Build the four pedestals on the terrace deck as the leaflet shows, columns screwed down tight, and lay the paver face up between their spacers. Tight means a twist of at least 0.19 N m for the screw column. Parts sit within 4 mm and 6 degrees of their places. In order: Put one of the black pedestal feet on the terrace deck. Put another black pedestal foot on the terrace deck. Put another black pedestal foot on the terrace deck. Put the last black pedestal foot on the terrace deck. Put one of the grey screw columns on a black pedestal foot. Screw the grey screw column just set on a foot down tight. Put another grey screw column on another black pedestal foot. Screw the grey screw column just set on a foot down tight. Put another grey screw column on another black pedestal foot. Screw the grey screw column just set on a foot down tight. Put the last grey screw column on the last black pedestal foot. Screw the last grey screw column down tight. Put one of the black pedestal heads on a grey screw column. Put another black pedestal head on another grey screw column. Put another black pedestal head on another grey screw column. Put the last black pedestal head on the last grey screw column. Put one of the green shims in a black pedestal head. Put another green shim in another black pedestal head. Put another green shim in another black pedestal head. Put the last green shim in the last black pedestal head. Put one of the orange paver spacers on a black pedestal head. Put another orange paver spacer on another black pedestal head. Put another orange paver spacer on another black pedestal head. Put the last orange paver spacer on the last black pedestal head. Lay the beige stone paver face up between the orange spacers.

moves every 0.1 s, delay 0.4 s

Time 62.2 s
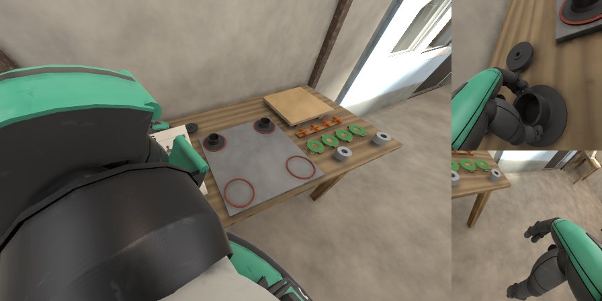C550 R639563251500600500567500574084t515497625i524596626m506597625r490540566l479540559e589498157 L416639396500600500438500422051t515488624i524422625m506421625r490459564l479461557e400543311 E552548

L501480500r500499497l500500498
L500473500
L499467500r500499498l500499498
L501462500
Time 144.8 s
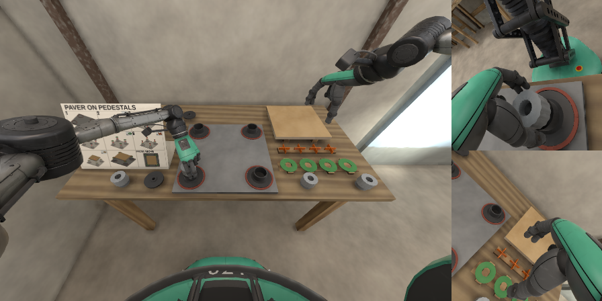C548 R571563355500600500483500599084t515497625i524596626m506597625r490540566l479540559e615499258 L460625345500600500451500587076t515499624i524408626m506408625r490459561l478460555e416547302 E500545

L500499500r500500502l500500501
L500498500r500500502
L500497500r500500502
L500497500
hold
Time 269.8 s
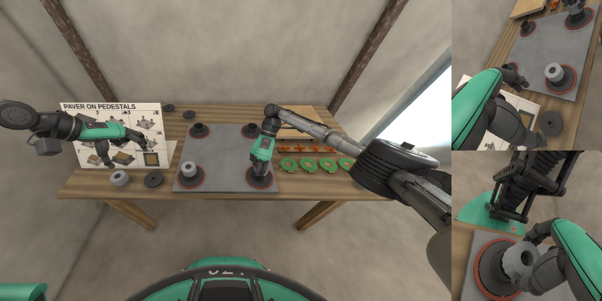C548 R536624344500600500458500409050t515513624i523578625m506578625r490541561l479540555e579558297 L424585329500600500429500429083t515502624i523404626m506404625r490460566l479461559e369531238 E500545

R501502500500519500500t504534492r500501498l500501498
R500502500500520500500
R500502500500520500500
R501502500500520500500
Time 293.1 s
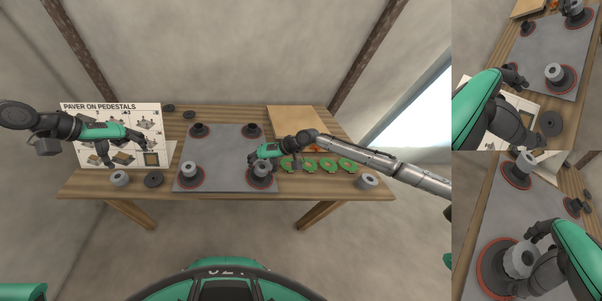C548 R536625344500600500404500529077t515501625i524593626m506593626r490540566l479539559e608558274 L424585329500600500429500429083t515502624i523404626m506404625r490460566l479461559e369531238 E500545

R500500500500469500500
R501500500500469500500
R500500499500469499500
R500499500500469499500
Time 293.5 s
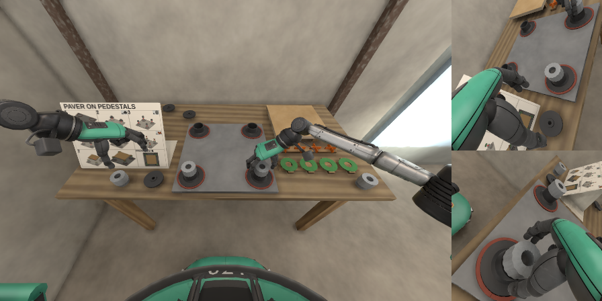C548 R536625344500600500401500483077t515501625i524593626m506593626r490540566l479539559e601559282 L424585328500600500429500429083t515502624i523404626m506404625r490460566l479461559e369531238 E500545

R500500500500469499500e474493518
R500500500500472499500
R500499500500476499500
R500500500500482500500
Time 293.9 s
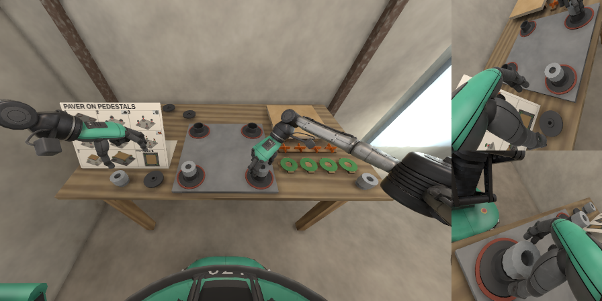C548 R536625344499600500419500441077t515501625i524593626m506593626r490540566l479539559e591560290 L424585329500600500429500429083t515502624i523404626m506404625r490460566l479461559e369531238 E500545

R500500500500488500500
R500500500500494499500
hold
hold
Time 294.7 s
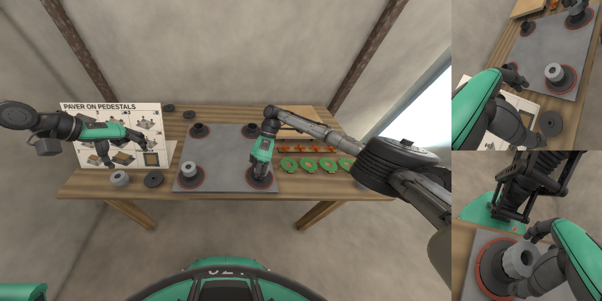C548 R536625344500600500460500408077t515501625i524593626m506593626r490540566l479539559e578557297 L424586329500600500429500429083t515502624i523404626m506404625r490460566l479461559e369531238 E500545

Rt500504500i500496500m501495500
Rt500504500m501495500
Rt500504500i500496500m500495500
Rt500504500i500496500m500495500
Rt500504500i500496500m500495500
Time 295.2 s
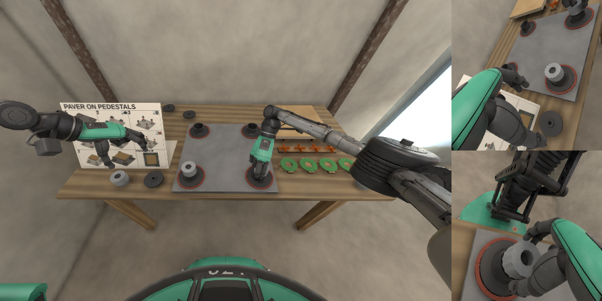C548 R536625344500600500460500408069t515505625i524589626m506588626r490540566l479539559e578557297 L424586329500600500429500429083t515502624i523404626m506404625r490460566l479461559e369531238 E500545

Rt500504500i500496500m500495500
Rt500504500i500495500m500499500
Rt500499500i500495500
Rt499500500i500500499m500499500
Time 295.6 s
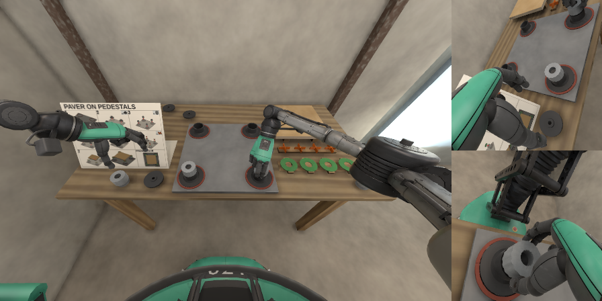C548 R536625344500600500460500408059t515509625i524584626m506582626r490540566l479539559e578557297 L424586329500600500429500429083t515502624i523404626m506404625r490460566l479461559e369531238 E500545

Rt500512499i499495499m500493498r500500499l500500499
Rt502526496i499489499m499487497r500500497l500500497
Rt503535492i499484498m499483495
Rt503533492r500500497
Rt503534492i499482497m500482495r500500497l501501498
Rl501501498
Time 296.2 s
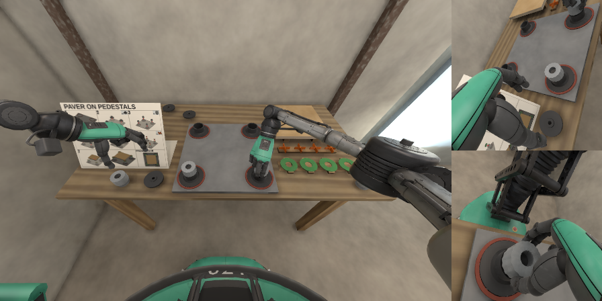C548 R536625344500600500460500408053t515511625i524580625m506579626r490540566l479539559e578557297 L424586329500600500429500429083t515502624i523404626m506404625r490460566l479461559e369531238 E500545

Rr500500497l500501498
hold
Ri498483497r500501497l500500498
R500500500500502500500
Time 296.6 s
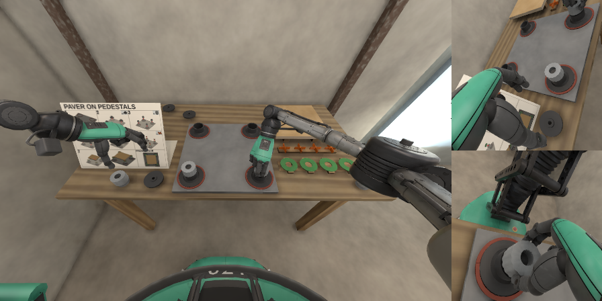C548 R536625344500600500460500408050t515514624i524579625m506578625r490540562l479540556e578557297 L424586329500600500429500429083t515502624i523404626m506404625r490460566l479461559e369531238 E500545

R500501500500504500500t503535491r500501498l500501498
R500502500500507500500
R500502500500511500500r499501499l500501499
R500503499500515501500
R500503499500518501500
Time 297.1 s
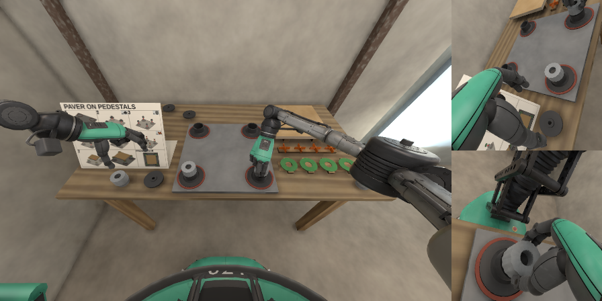C548 R536625344500600500459500409050t515513625i524579625m506578625r490541558l479541553e578557297 L424586329500600500429500429083t515502624i523404626m506404625r490460566l479461559e369531238 E500545

R500502499500519500500r500501499l500500499
R500502499500520500500
R500502499500520500500e517501490
R500503499500520500500
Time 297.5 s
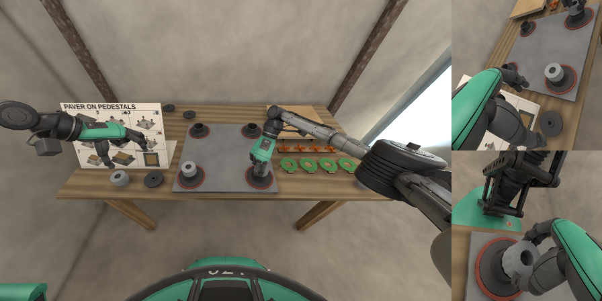C548 R536626344500600500446500416050t515513624i524578625m506578625r490542557l478542552e582558296 L424586329500600500429501429083t515502624i523404626m506404625r490460566l479461559e369531238 E500545

R500502499500520500500
R500502499500520501500
R500502499500520501500
R500502499499519500500
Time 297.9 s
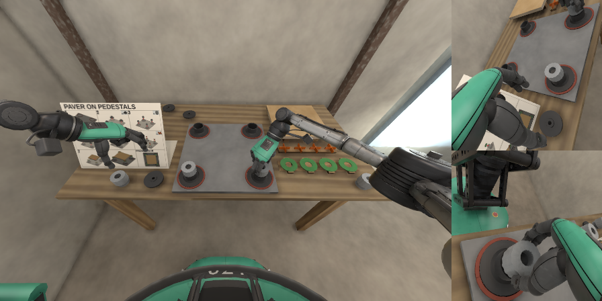C548 R536626344500600500424500434050t515513624i524578625m506578625r490543556l478542551e588559292 L424586329500600500429500429083t515502624i523404626m506404625r490460566l479461559e369531238 E500545

R500503499499519500500
R500503499500520500500
R500502499500520500500e516497487
R500502499500520500500
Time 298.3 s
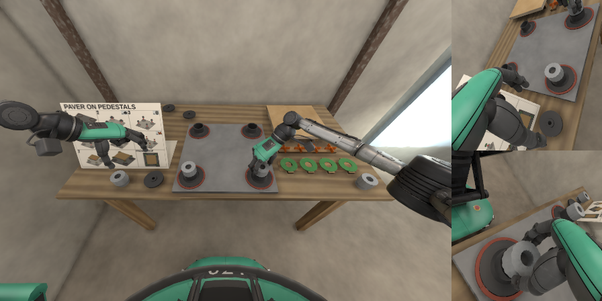C548 R536626344500600500409500459050t515513624i524578625m506578625r490543556l478542551e595560286 L424586329500600500429500429083t515502624i523404626m506404625r490460566l479461559e369531238 E500545

R500502499500519500500
R500502499500519500500
R500503499500520500500
R500503498500520500500
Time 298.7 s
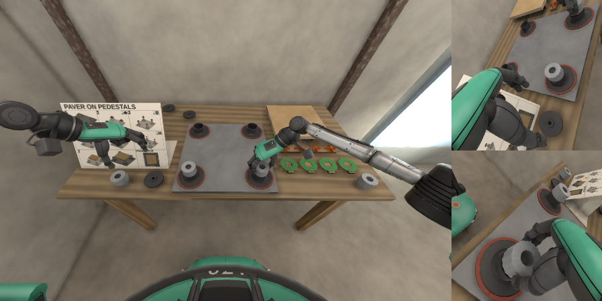C548 R536626344500600500401500486050t514513624i524578625m506578625r490543556l478542551e601560282 L424586329500600500429501429083t515502624i523404626m506404625r490460566l479461559e369531238 E500545

R500503498500520500500
R500503499500519500500t506535491
R500503499500519500500
R500502499500520500500
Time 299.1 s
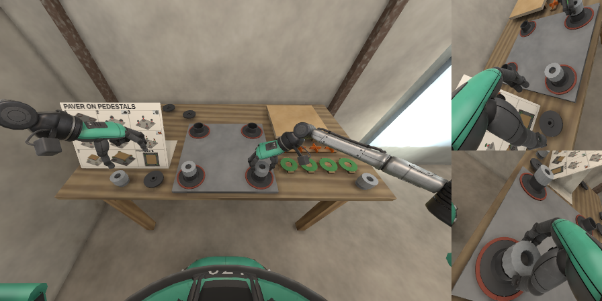C548 R536626344500600500401500515050t514513624i524578625m506578625r490543556l478542551e606559277 L424585329500600500429501429083t515502624i523404626m506404625r490460566l479461559e369531238 E500545

R500502498500520500500
R500503498500519500500e505496495
R500503498500519500500
R499502498500520500500
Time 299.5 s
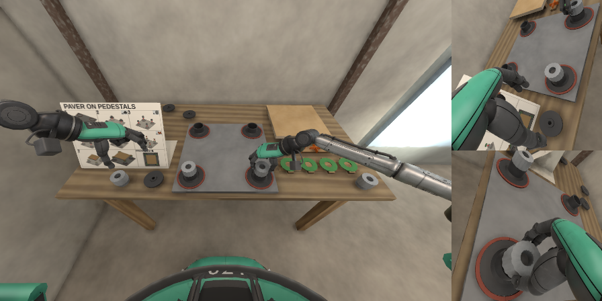C548 R536626344500600500409500542050t515513624i524578625m506578625r490543556l478542551e609557273 L424585329500600500429500429083t515502624i523404626m506404625r490460566l479461559e369531238 E500545

R499503498500520500500
R499503498500520500500
R499503498499520500500
R499503498499519500500
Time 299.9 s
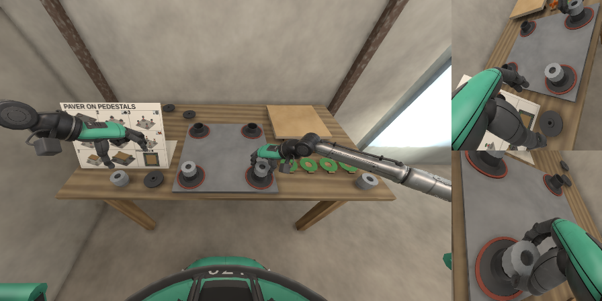C548 R536626344500600500425500566050t516514624i524579625m506578625r490543556l478542551e611556270 L424585329500600500429501429083t515502624i523404626m506404625r490460566l479461559e369531238 E500545

R499503498500519500500
R499503498500520500500
R499503499500520500500
R498503499500520500500
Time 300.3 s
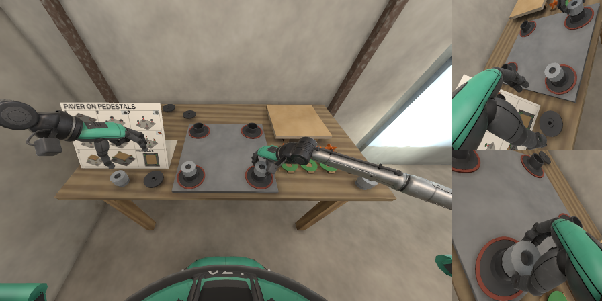C548 R536626344500600500447500585050t515514624i524579625m506578625r490543556l478542551e611558269 L424585329500600500429500429083t515502624i523404626m506404625r490460566l479461559e369531238 E500545

R498502499500520500500
R499502499499519500500
R499502499499519500500
R499502499500520500500e489509507
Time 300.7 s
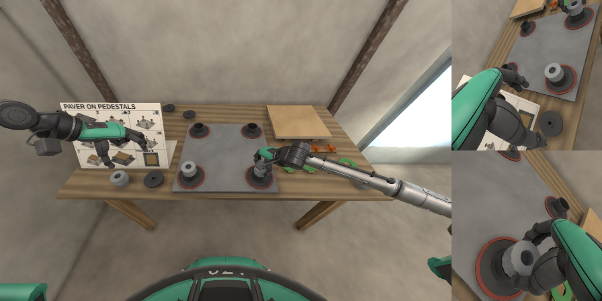C548 R536626344500600500473500596050t516514624i524579625m506578625r490543556l478542551e609562268 L424585329500600500429500429083t515502624i523404626m506404625r490460566l479461559e369531238 E500545

R499502499500520500500
R498502499500519499500
R498502499500519499500
R498502499500520500500
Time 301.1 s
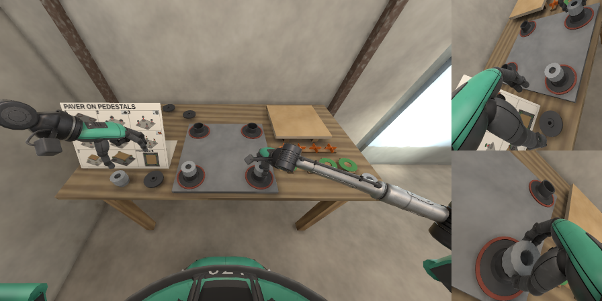C548 R536626344500600500501500600050t516514624i524579625m506578625r490543556l478542551e606567269 L424585329500600500429500429083t515502624i523404626m506404625r490460566l479461559e369531238 E500545

R498503499499520500500
R498503499499520500500
R498502499500519500500t504534491i497482496
R498502499500519500500
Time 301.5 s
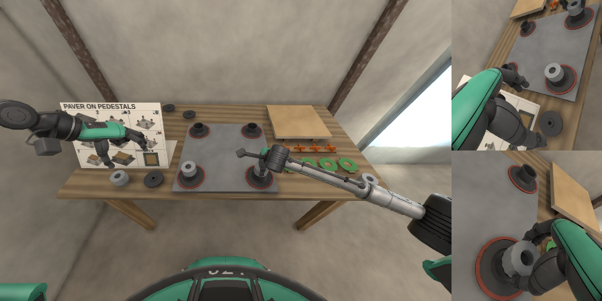C548 R536626344500600501529499596050t516514624i524579625m506578625r490543556l478542551e601571272 L424585329500600500429500429083t515502624i523404626m506404625r490460566l479461559e369531238 E500545

R498503500499520500500
R498502499499520499500e481506508
R499502499500518499500
R499502500500516500500
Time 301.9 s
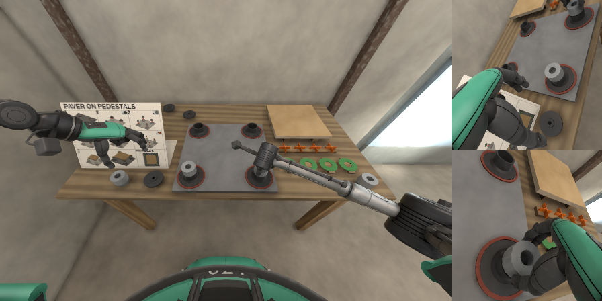C548 R536626344500600501555500584050t516514624i524579625m506578625r490543556l478542551e594575275 L424585329500600500429500429083t515502624i523404626m506404625r490460566l479461559e369531238 E500545

R499502500500514500500
R499502500500510500500
R499502500499506500500t502534491i499482497
hold
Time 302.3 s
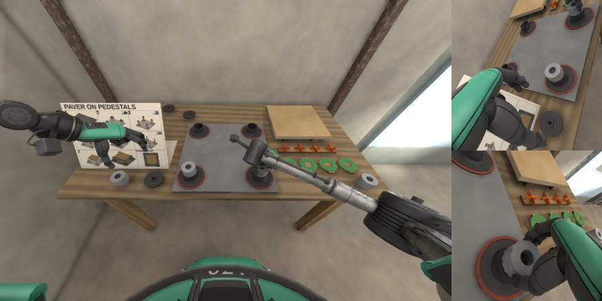C548 R536626344500600500576500565050t516514624i523579625m506578625r490543556l478542551e587578278 L424586329500600500429501429083t515502624i523404626m506404625r490460566l479461559e369531238 E500545

R499502500500501500500
hold
hold
Rt501518497i499491499m500491498
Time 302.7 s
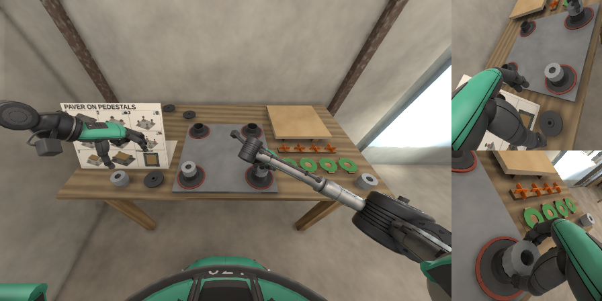C548 R536626344500600500585500553050t516514624i523579625m506578625r490543556l478542551e583580279 L424586329500600500429500429083t515502624i523404626m506404625r490460566l479461559e369531238 E500545

Rt500499500i500499500m500499500
Ri500501500m500501500
Rt500499500i500502500m500501500
Rt500499500i500502500m500502500
Rt500498500i500502500m500502500
Rt500493500i500508500m500508500r500500503l500499503
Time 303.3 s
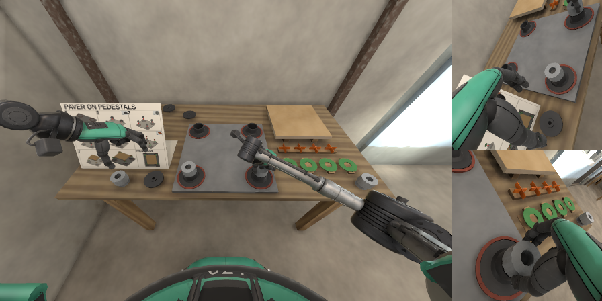C548 R536626344500600500585500552052t515512624i524580625m506579625r490543556l478542551e583580279 L424586329500600500429500429083t515502624i523404626m506404625r490460566l479461559e369531238 E500545

Rt500489500i500512500m501514500r500499504
Rt500492500i500509500m501510500r500498507l501498506
Ri500503500l501499503
Rr500501503l500500503
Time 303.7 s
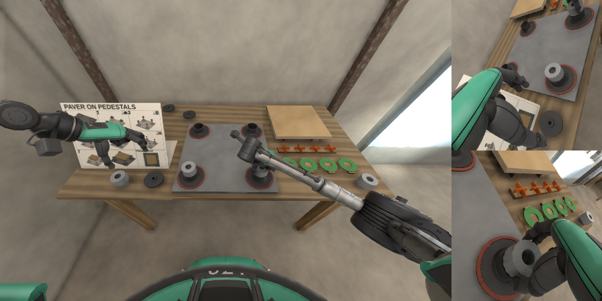C548 R536627344500600500585500552057t515510624i524583625m506582625r490543556l478542551e583580279 L424586329500600500429500429083t515502624i523404626m506404625r490460566l479461559e369531238 E500545

Rm500499500r500500502l500500502
Rr500500502
Rr500499503
R500499500r500499501l500500501
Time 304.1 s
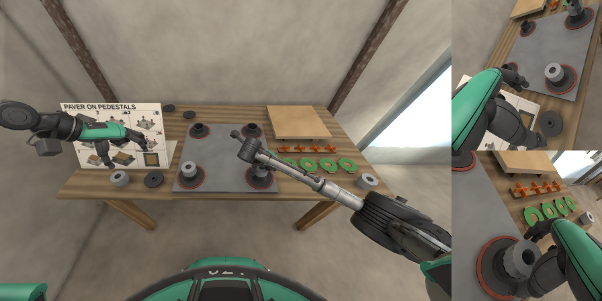C548 R536627344500600500585500552077t515501624i524593625m507593625r490541563l479540556e583580279 L424586329500600500429500429083t515502624i523404626m506404625r490460566l479461559e369531238 E500545

R500498500r500499501
hold
R500498500l501499501
hold
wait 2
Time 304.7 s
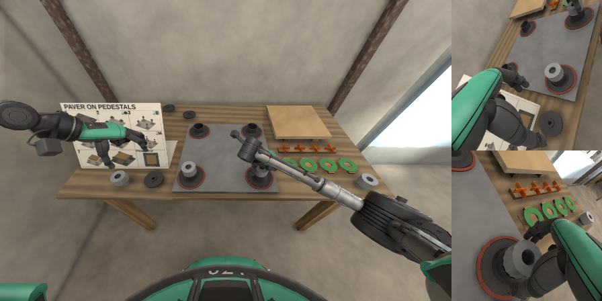C548 R536627344500600500585500552077t515501624i524592625m507592625r490540566l478540559e583580279 L424586329500600500429500429083t515502624i523404626m506404625r490460566l479461559e369531238 E500545

R500500500500496500500
R500500500500491500500
R500500499500485500500
R500500499500479500500
